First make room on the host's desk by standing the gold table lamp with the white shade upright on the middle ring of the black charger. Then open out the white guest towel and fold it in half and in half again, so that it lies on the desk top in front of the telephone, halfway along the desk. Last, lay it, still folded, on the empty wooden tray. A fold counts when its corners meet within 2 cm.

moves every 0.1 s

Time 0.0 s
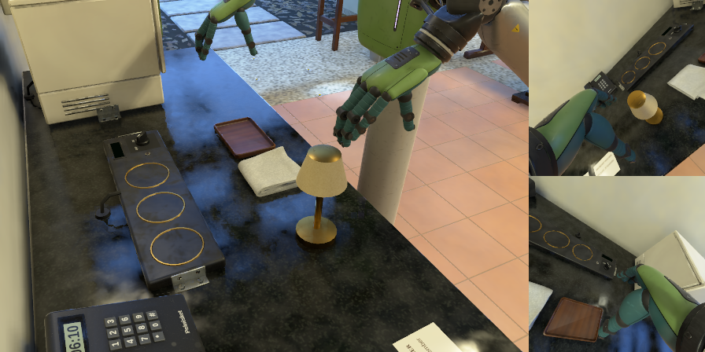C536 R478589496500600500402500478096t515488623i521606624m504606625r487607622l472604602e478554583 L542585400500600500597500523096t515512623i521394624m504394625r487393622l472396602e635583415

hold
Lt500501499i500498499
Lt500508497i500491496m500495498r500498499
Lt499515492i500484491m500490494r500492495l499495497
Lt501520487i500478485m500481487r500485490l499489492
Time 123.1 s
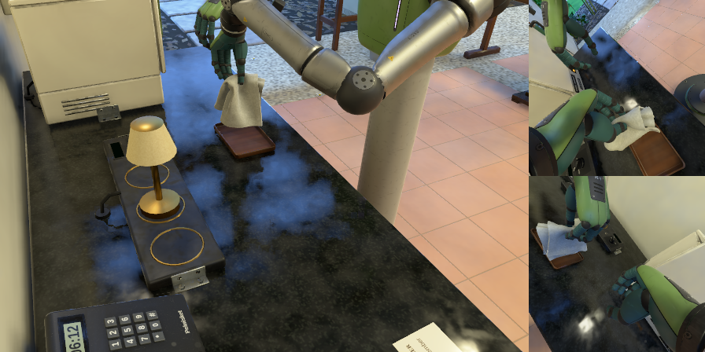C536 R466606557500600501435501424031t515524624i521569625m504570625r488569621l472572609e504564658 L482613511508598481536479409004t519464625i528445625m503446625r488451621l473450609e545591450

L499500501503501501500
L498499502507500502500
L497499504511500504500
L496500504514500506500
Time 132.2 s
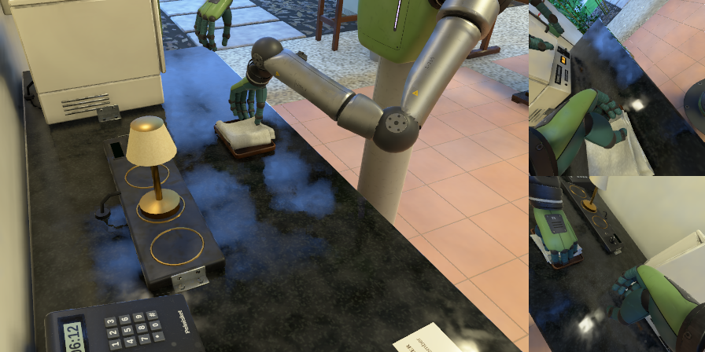C536 R466606557500600501435501424031t515524624i521569625m504570625r488569621l472572609e504564658 L492641511500599488545489411028t515474624i521432625m504432625r487432622l472430609e565611446

L499501501500505500500t500499500i500499500m500499500r500505500l500504500
L499501501501505500500t501488497i500506499m500503499l500504500
L499501501501505500500t502476492i500512497m500506498r500503500
L498501501500505501500t503472489i499515495m500508497
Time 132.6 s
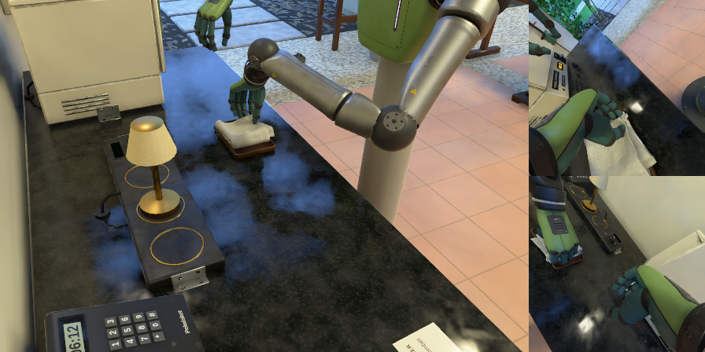C536 R466606557500600501435501424031t515524624i521569625m504570625r488569621l472572609e504564658 L491641511499599489537490408012t515463622i521438624m504436624r487438622l473436609e564610447

L499501501500504500500t502481492i499511496m500506498r500502500l500502500
L499500501500503500500t502490497i499508498m500503500r500503500l500502500
Lt502494498i500505499m500502500l500502500
L500500500t502497499i500504499m500501500r500502500l500502500
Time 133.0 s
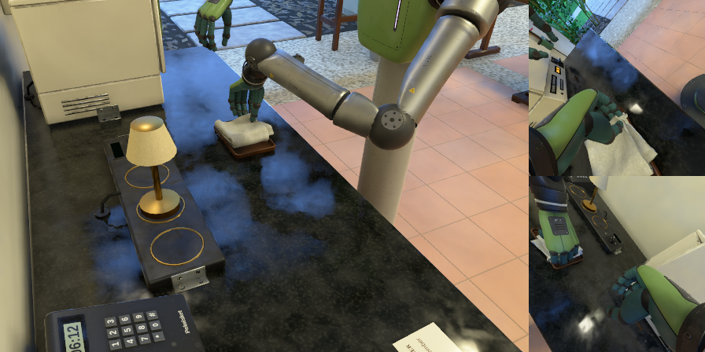C536 R466606558500600501435501424031t515524624i521569625m504570625r488569621l472572609e504564658 L491641512498599489533490406006t515459621i521439624m504439624r487441622l473438609e563610447

Lt501500500i500504499m500501500r500502500l500503500
Lt501503502i500502500m500500501
L502501497t501504502i500501500
L504501494t501503501
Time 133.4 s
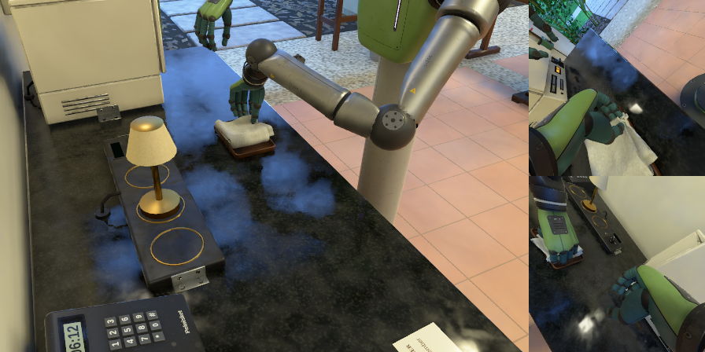C536 R466606558500600501435501424031t515524624i521569625m504570625r488569621l472572609e504564658 L491641511498599489533490406010t514463623i521439625m504439625r487442622l473441609e564610447

L505500492t501502501r500501500
L505501492
L505501492t501502500
L505501493t501501500l500501500
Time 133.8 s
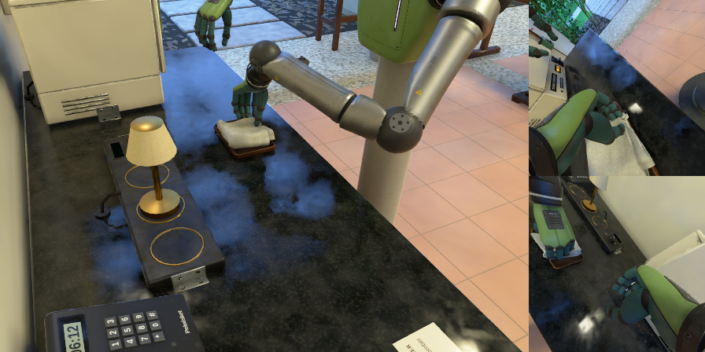C536 R466606558500600501435501424031t515524624i521569625m504570625r488569621l472572609e504564658 L493641508498599489533490406012t515465623i521439625m504439625r487443622l473441609e566610444

hold
L501501498t501501501i500500501
hold
hold
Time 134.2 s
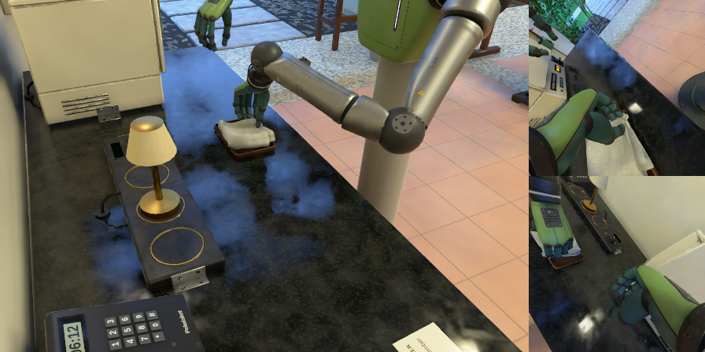C536 R466606558500600501435501424031t515524624i521569625m504570625r488569621l472572609e504564658 L494641507498599489533490406012t515466624i521439625m504439625r487443622l473442609e567610443

L500500500501500500500r500501500
L500499500503500501500m500501500l500501500
L500499499504500501500
L500499499504500501500r500501500
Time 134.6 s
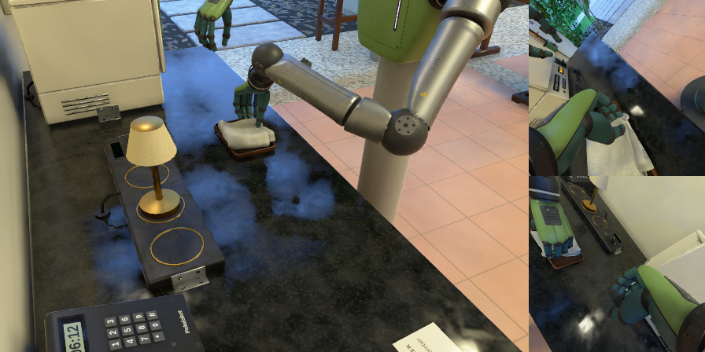C536 R466606557500600501435501424031t515524624i521569625m504570625r488569621l472572609e504564658 L494640507497600493533494406012t515466624i521439626m504439625r487444622l473443609e569610443

L500499500503500502500i500501500
L500498500503500502500
L500498499504500501500t500499500
L500498499504500501500
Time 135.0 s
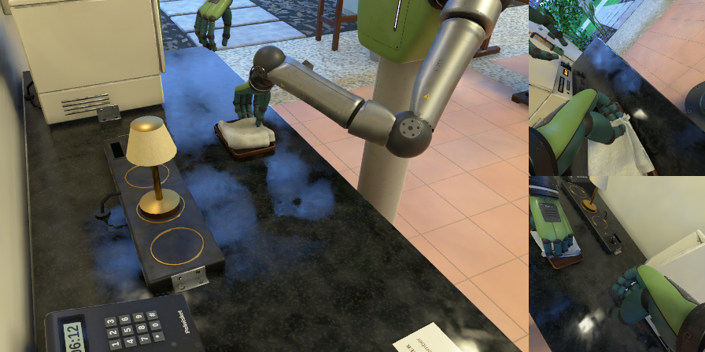C536 R466606558500600501435501424031t515524624i521569625m504570625r488569621l472572609e504564658 L494640507495600498533499406012t515466624i521439626m504440625r487445622l473443609e571611442

L500499500504500501500
L500498500504500501500r500501500l500501500
L500498500503500501500
L500498500503500501500
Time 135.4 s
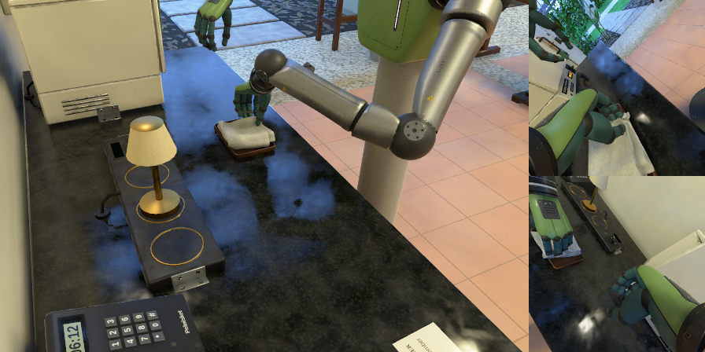C536 R466606557500600501435501424031t515524624i521569625m504570625r488569621l472572609e504564658 L494639507493600503533505406011t515466624i521439626m504440625r487445622l473444609e573612442

L500499500502500501500
hold
hold
L500500500498500499500r500499500l500499500
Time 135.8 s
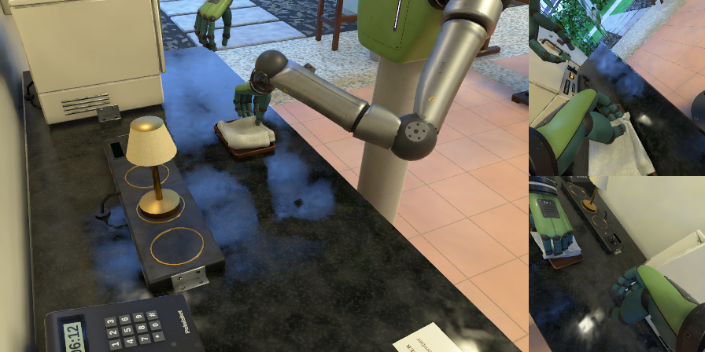C536 R466606558500600501435501424031t515524624i521569625m504570625r488569621l472572609e504564658 L494639507493600504533507406011t515466624i521440626m504440625r487445622l473444609e573612441

L500499500496500499500t500503500i500498500m500498501r500495500l499494500
L500498501495500498500t500506500i500495500m500495501r500492500l499490500
L500498500495500498500t500506500m500495500r500489500l499490500
L499498500495500498500l500493500
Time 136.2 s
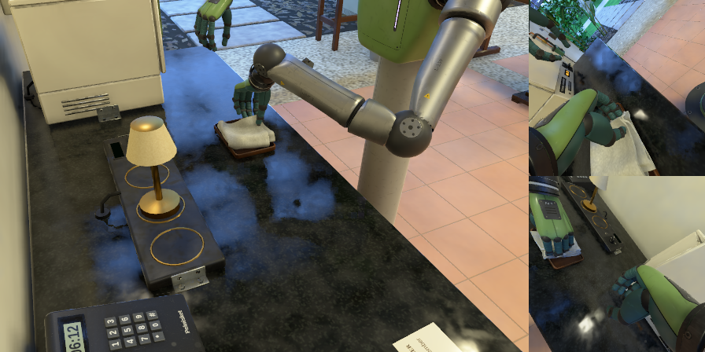C536 R466606558500600501435501424031t515524624i521569625m504570625r488569621l472572609e504564658 L494638507495600497533499406021t515471624i521435626m504435625r487436622l472434609e570611442

L500498500495500498500t500502500
L500498500495500499500
L499498500496500499500
L500499500497500499500
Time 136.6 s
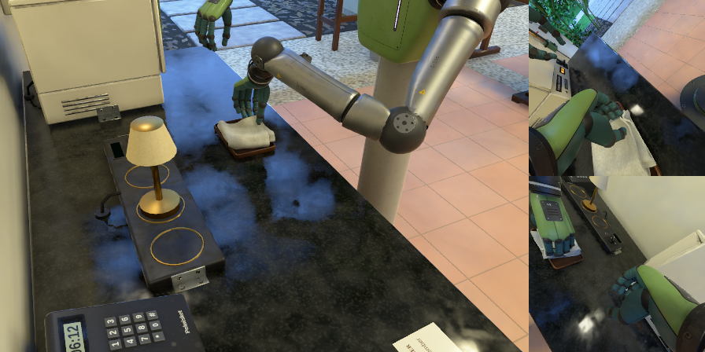C536 R466606558500600501435501424031t515524624i521569625m504570625r488569621l472572609e504564658 L494637506498600491533492406023t515472624i521435626m504434625r487433622l472432609e567609442

L500500500
hold
hold
L499499503t500504500i500496500m500496500r500496500l500496500
L498496505
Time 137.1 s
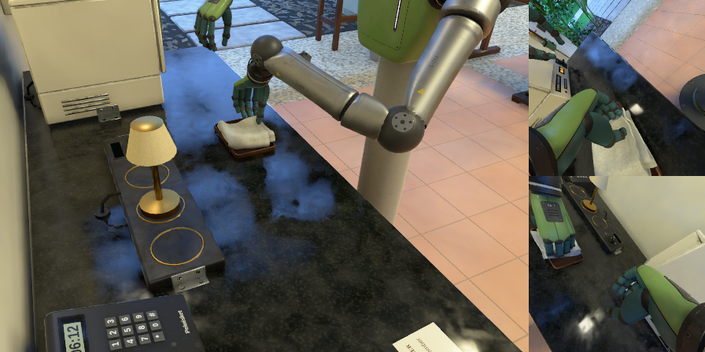C536 R466606557500600501435501424031t515524624i521569625m504570625r488569621l472572609e504564658 L494637507498599490533491406026t515474624i521433626m504432625r487431622l472430609e567608443

L498489503r500497500
L500484500500499500500
L501488497501494500500
L502495494502489500500
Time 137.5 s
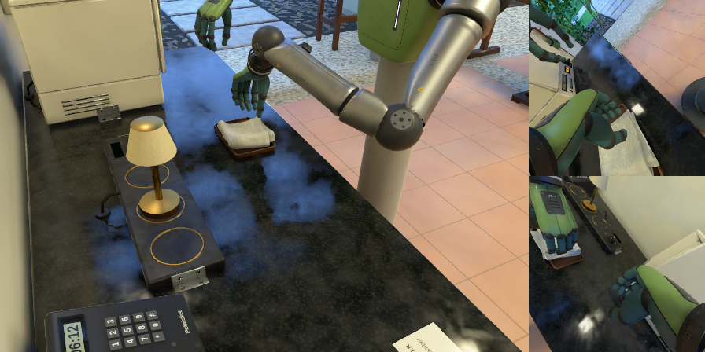C536 R466606558500600501435501424031t515524624i521569625m504570625r488569621l472572609e504564658 L493632507498600491539492408031t515476624i521431626m504430625r487429622l472428609e565607442

L503499492503485500500
L503501492503484500500
L503502491503483500500
L503502491503483501500
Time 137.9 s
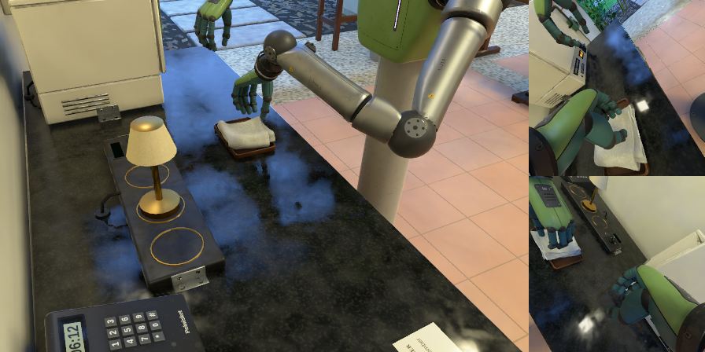C536 R466606558500600501435501424031t515524624i521569625m504570625r488569621l472572609e504564658 L495632504500600494558496418031t515476624i521431626m504430625r487429622l472428609e572610440

L504501491502483501500
L504501492502483500500
L504502491503484500500
L503502491503485500500
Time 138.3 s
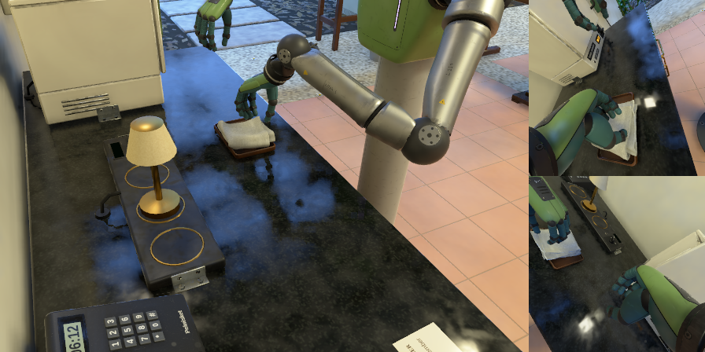C536 R466606557500600501435501424031t515524624i521569625m504570625r488569621l472572609e504564658 L497633499500600499578499438031t515476624i521431626m504430625r487429622l472428609e579613438

L503502494502488500500
L502501496501492500500
L501501498500496500500
hold
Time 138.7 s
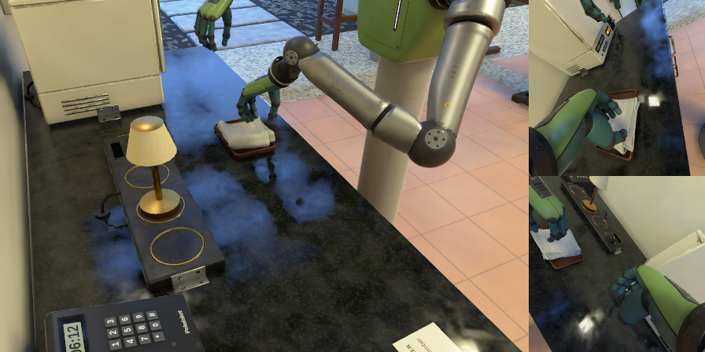C536 R466606557500600501435501424031t515524624i521569625m504570625r488569621l472572609e504564658 L497633498500600500584500446031t515476624i521431626m504430625r487429622l472428609e582614438

hold
hold
L502505496501500502500
L504510493502500504500
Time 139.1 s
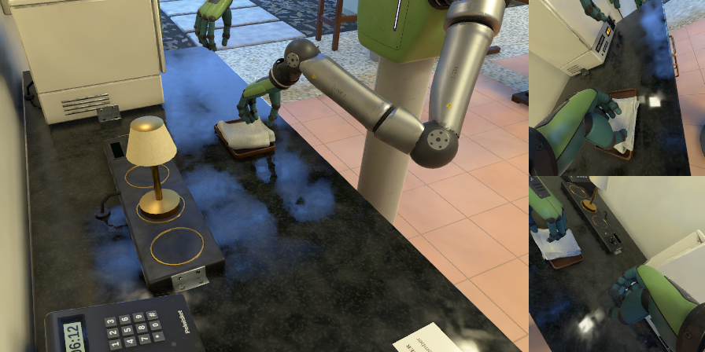C536 R466606558500600501435501424031t515524624i521569625m504570625r488569621l472572609e504564658 L497634497499600501584501446031t515476624i521431626m504430625r487429622l472428609e583614438

L504511494502500503500
L502510496502500502500
L500509498
L500509499
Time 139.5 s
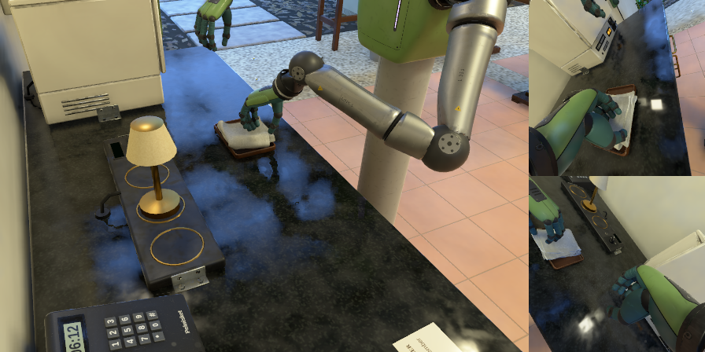C536 R466606557500600501435501424031t515524624i521569625m504570625r488569621l472572609e504564658 L498639496495600503584506446031t515476624i521431626m504430625r487429622l472428609e589616437

L500509500
L500508500
L500505500
hold
hold
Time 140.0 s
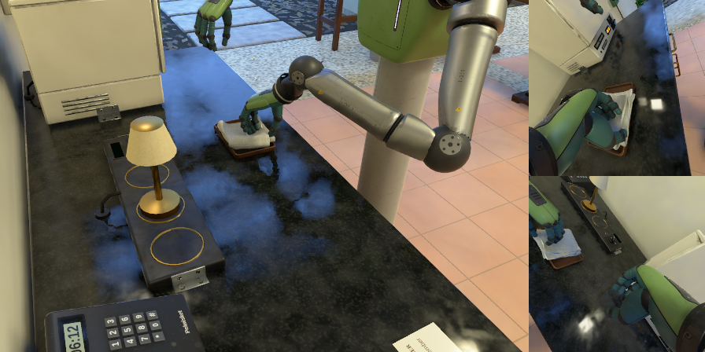C536 R466606558500600501435501424031t515524624i521569625m504570625r488569621l472572609e504564658 L498641496495600503584506446030t515476624i521431626m504430625r487429622l472428609e590617437

L497503502498500498500t501506500i501494499m500495500r500495500l500495500
L495503504497500496500t501508500i501492499m500494500r500494500l500494500
L496502503t501508500i501491499
Lt501506500m500496500
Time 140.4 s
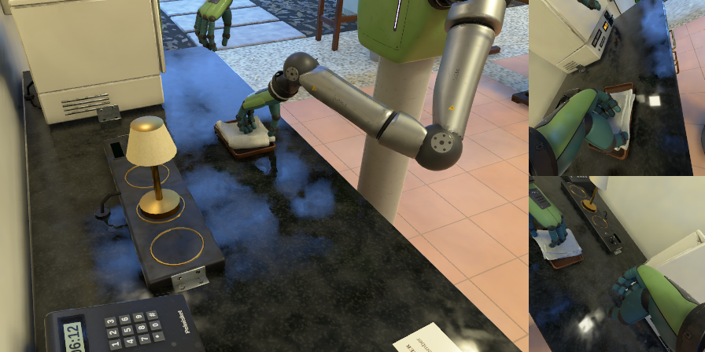C536 R466606558500600501435501424031t515524624i521569625m504570625r488569621l472572609e504564658 L497641496499600500584501446040t515481624i521425625m504426625r487425622l472423609e586616439

L500502500i500496500
Li500498501m501497501
Lt500501501m500499501r500502500l500502500
Lt500494500i499503500m500501500r500504500l500504500
Lt500491499i499504499m500503499
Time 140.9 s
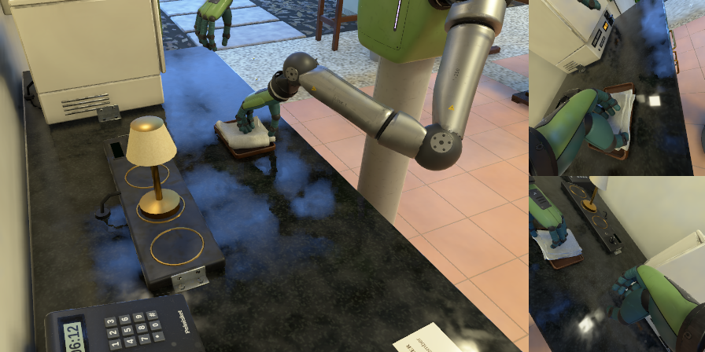C536 R466606557500600501435501424031t515524624i521569625m504570625r488569621l472572609e504564658 L497641496499600500584501446044t515482624i521422625m504424625r487425622l472424609e586616439

L499502501500501499500t500494500i500503500m500501500r500501500l500500501
L498503502500503499500t500503500i500498500m500497500r500495500l500495500
L498503503500504499500t500510501i500495501m500494501r500492500l500493500
L498503503499504499500t500510500m500493500r500493500l500493500
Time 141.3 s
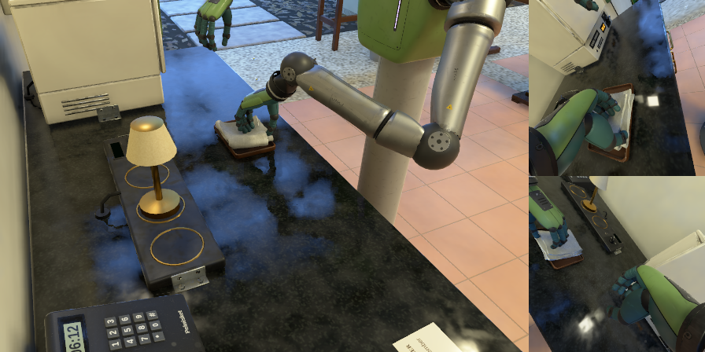C536 R466606558500600501435501424031t515524624i521569625m504570625r488569621l472572609e504564658 L496641497500600500582500443042t515480624i521422625m504423625r487423622l472421609e584616439

L499503502499503499500t500510500i500496500m500494500l500496500
Lt500509500r500498500
Lt500509500m500497500
Lt500508501m500497501
Lt500508501
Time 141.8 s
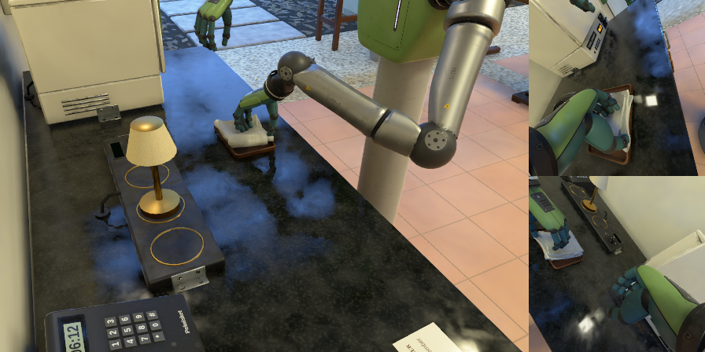C536 R466606558500600501435501424031t515524624i521569625m504570625r488569621l472572609e504564658 L496641498500600499581499441053t515486624i521419625m504418625r487419622l472417609e583615439

Li500498501m500498501
hold
L501499500m500499500
L501494500i501499500
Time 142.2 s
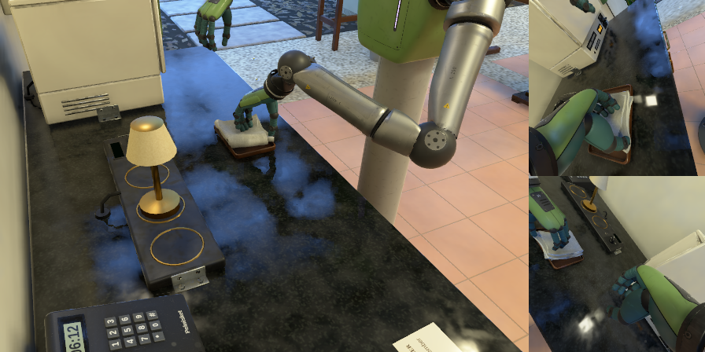C536 R466606557500600501435501424031t515524624i521569625m504570625r488569621l472572609e504564658 L496641498501600499581499441058t515490625i521418626m504418625r487419622l472417609e583615439

L501490500
L500487499t500493500i500503500m500502500r500505500l500505500
L501482498t501481498i499509499m500505499
L502476495t502470495i499514498m500508499r500504500
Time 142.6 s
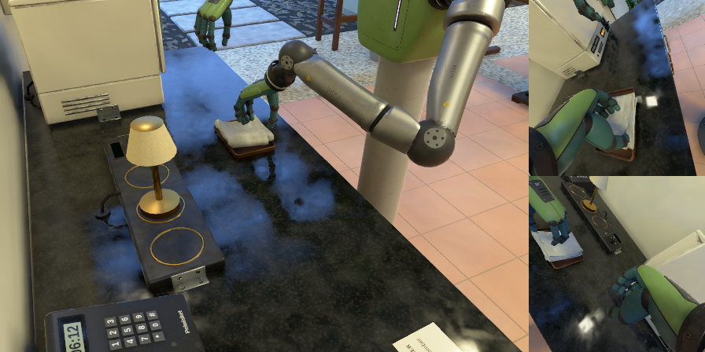C536 R466606557500600501435501424031t515524624i521569625m504570625r488569621l472572609e504564658 L497634497500600500581499441044t515480624i521424625m504420625r487423622l472421609e581614438

L506477484500505500500t500500499i500501500m500501500r500497500l500496500
L512485471500510500500t499512501i500493500m500497500r500495500
L513490467501511500500m500496501
L511494472501509500500
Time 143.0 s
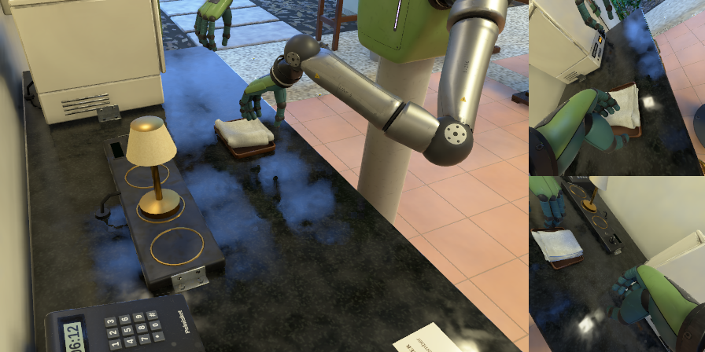C536 R466606557500600501435501424031t515524624i521569625m504570625r488569621l472572609e504564658 L501627486500600500572500431051t515486624i521420625m504419625r487419622l472417609e586608430

L506497484500506500500
L502499494
hold
hold
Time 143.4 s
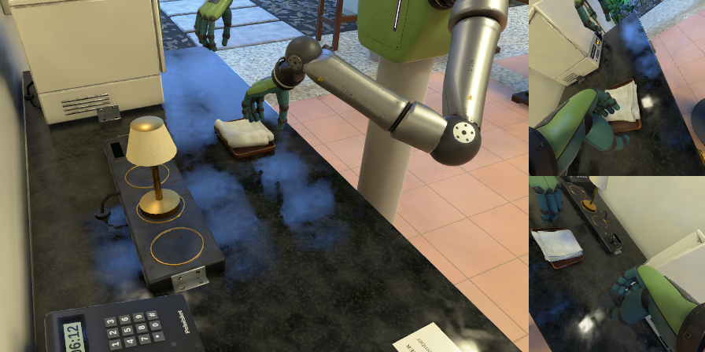C536 R466606558500600501435501424031t515524624i521569625m504570625r488569621l472572609e504564658 L502627483500600500570500428053t515487624i521419625m504419626r487419622l472417609e588606428

L504496492500499500500
L509490482500497500500
L516484471500496500500
L520479462500495500500
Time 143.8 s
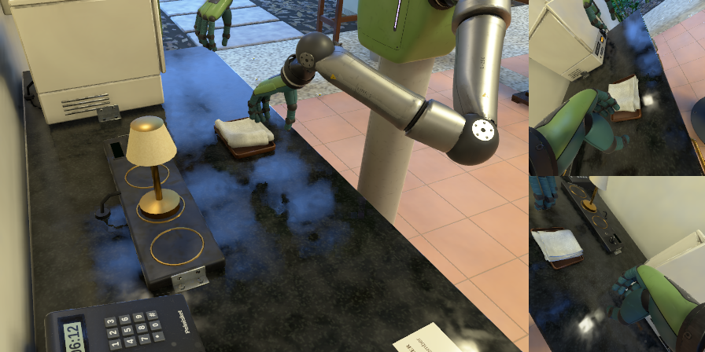C536 R466606558500600501435501424031t515524624i521569625m504570625r488569621l472572609e504564658 L507621473500600500573500432053t515487624i521419625m504419626r487419622l472417609e593603424

L522475457500494500500
L522476457500494499500
L522476458500494499500
L520477460500495499500
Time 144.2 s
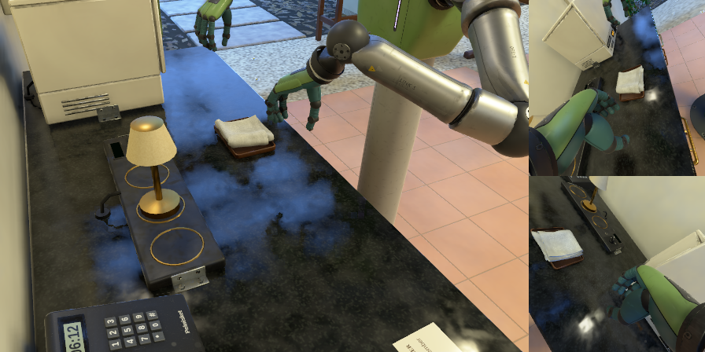C536 R466606557500600501435501424031t515524624i521569625m504570625r488569621l472572609e504564658 L517610454500600500579500439053t515487624i521419625m504419626r487419622l472417609e608593416

L516481468500496500500
L512487477500497500500
L506494488
hold
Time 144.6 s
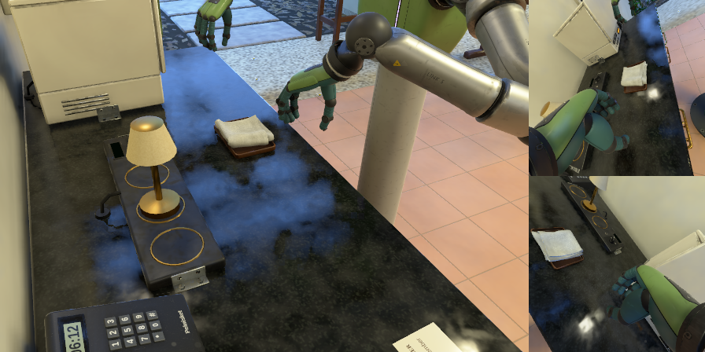C536 R466606558500600501435501424031t515524624i521569625m504570625r488569621l472572609e504564658 L521606446499600500581501441053t515487624i521419625m504419626r487419622l472417609e616587413

hold
hold
L500500500
hold
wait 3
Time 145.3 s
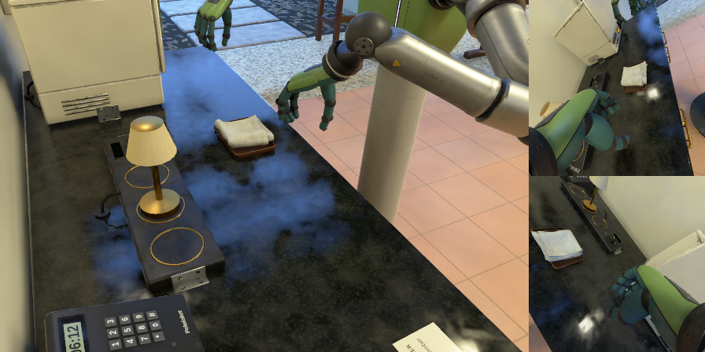C536 R466606557500600501435501424031t515524624i521569625m504570625r488569621l472572609e504564658 L521606446500600500581500441053t515487624i521419625m504419626r487419622l472417609e616587413

hold
hold
hold
hold
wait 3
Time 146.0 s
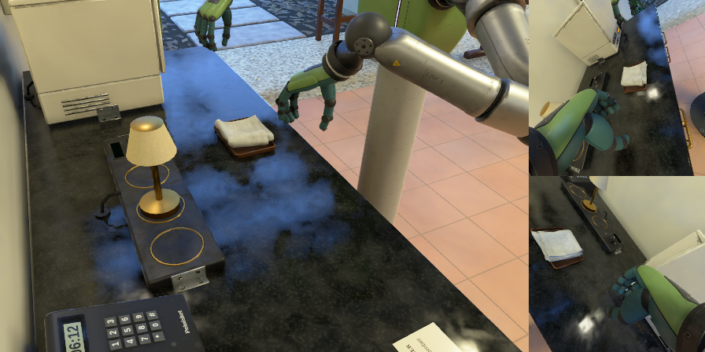C536 R466606557500600501435501424031t515524624i521569625m504570625r488569621l472572609e504564658 L521606446500600500581500441053t515487624i521419625m504419626r487419622l472417609e616587413

done
